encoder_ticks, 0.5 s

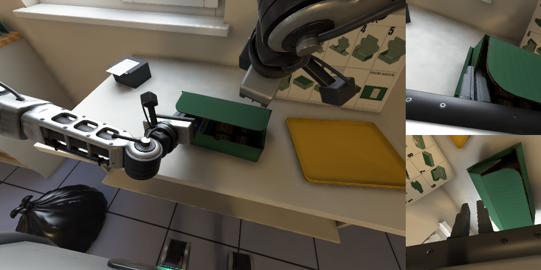R joints 138 17 -117 123 -94 71 34, 419 -56 233, 62 -11 -78, -71 34 -61, 14. L joints 74 46 -111 135 -13 -84 108, 449 121 106, 94 -11 -31, -9 -99 9, 2. Torso joints 360. Base. Camera 115 13 428, 63 11 -77, 17 -99 0
3616,2239,721,3443,983,2856,2439,14,2896,2570,791,3589,1895,1088,3274,2,360,0,0,2048

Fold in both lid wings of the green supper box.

3599,2173,725,3386,1001,2849,2303,14,2896,2573,791,3591,1895,1092,3277,0,359,0,0,2048
